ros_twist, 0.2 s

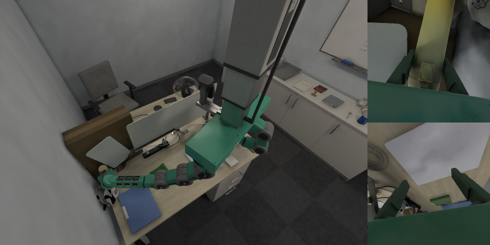R 226 -120 889, 11 28 -95, -93 38 0, 104. L 673 594 894, 78 -14 -62, 17 99 -1, 60. Base. Camera -231 664 2219, 44 -49 -75, -76 -65 -1

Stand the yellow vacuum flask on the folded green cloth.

right_twist: {linear: {x: 0.000, y: 0.000, z: 0.000}, angular: {x: 0.00, y: 0.00, z: 0.00}}
right_gripper: {position: 0.104}
left_twist: {linear: {x: -0.068, y: -0.015, z: 0.035}, angular: {x: 0.00, y: 0.00, z: 0.00}}
left_gripper: {position: 0.051}
cmd_vel: {linear: {x: 0.000, y: 0.000}, angular: {z: 0.00}}
